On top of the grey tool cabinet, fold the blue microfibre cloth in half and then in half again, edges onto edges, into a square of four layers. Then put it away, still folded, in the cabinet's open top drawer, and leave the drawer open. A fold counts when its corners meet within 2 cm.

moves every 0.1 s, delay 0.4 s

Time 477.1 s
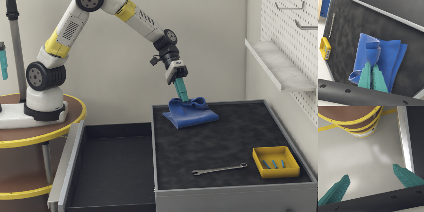C521 R355625652500600500600500503110e307563726 L516676717525572435474569567006e431575742

L495513500494500498500
L497512500495500499522
L499506500497500499500
L499501501
hold
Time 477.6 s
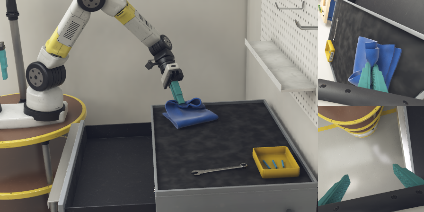C521 R355625652500600500600500503110e307563726 L512680718527564428477577560006e434576744

hold
hold
hold
hold
hold
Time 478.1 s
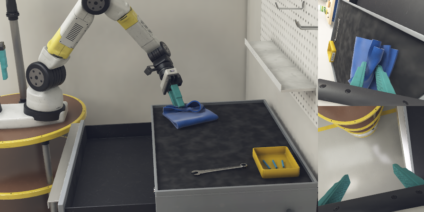C521 R355625652500600500600500503110e307563726 L512682717528562426478579558028e436578744

hold
L498488505
L497478508501500500504
L497477506505501502500
L498482501510501504506
L500488498514500505500
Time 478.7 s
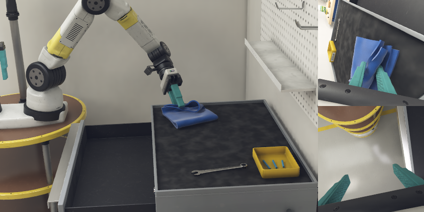C521 R356625652500600500600500503110e307563726 L512681718528562426478579558028e435577744

L501493496517500505500
L501496495517500506500e489497484
L501496495517500506504
L501497494517500506500
L501496495517500506500
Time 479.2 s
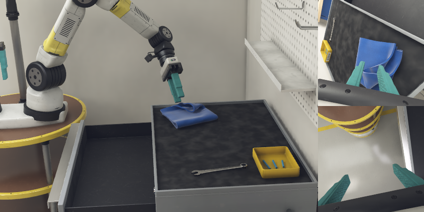C521 R355625652500600500600500503110e307563726 L511673718522577440473564572034e425570744

L501496495517500506500
L502495495517500505504
L501496495518500506500
L501496495518500506500
L501497494517500506500
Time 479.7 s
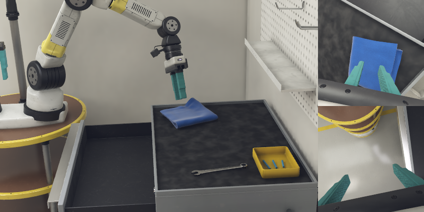C521 R355625652500600500600500503110e307563726 L513671715512593465467537587038e424572735

L501497495517500506504
L500497495517500506500
L501498492516500505500
L507502477510500503500
L512506463
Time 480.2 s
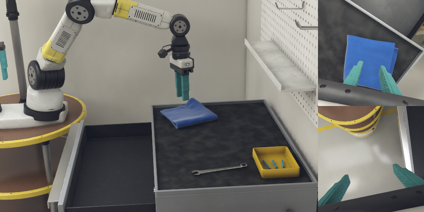C521 R355625652500600500600500503110e307563726 L514669712501600498465502594046e427580720

L512508464
L509508473
L504505486
hold
L499498501
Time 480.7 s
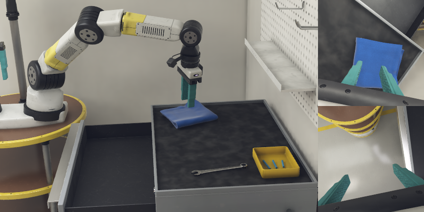C521 R356625652500600500600500503110e307562726 L519671697494598517466482592046e437599706

hold
L498499502499499500497
L493500507499496499497
L486502513498493498500
L478503519497489498500e476477501
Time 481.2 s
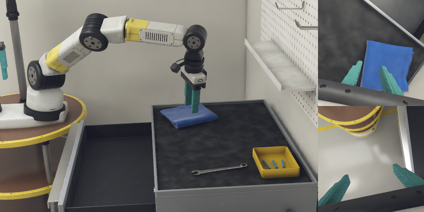C521 R355625652500600500600500503110e307562726 L520672693494598517466482592046e439602705

L473504524496485497494e472473503
L471505526495483497500
L470505527495483497497
L470505527496484497500
L471505526496484497500
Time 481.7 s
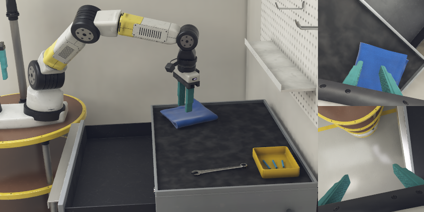C521 R355625652500600500600500503110e307563726 L512675701495599511450488586037e429591706

L476504522497486498500
L481503517498490498500
L489502509499495499500
L496500503500499500497
L500499501500500500497
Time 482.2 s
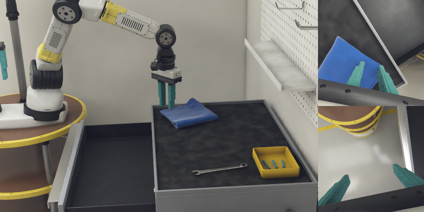C521 R355625652500600500600500503110e307563726 L497678714499600501426499567034e416577715

L499499501500500500497
L499499501500500500497
L499499501
hold
hold
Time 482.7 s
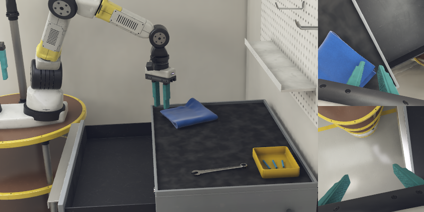C521 R356625652500600500600500503110e307563726 L494679716500600500423500563034e413575716

L499506502
L499514503
L499516502
L499513502
L499507502
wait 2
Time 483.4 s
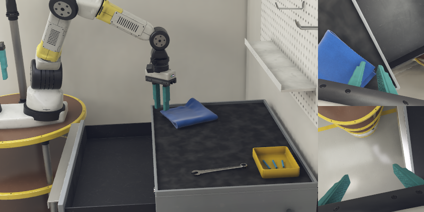C521 R355625652500600500600500503110e307563726 L494683717500600500423500563031e415576715

L499500501500500500485
hold
hold
hold
hold
hold
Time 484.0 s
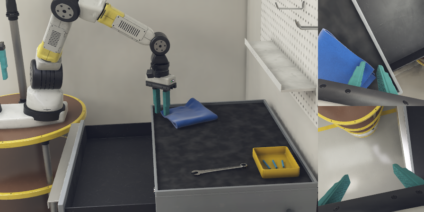C521 R355625652500600500600500503110e307563726 L494686717500600500423500564031e416577715

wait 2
L499499501500500500492
L499499501500500500492
L498499501500500500495
hold
L499500501
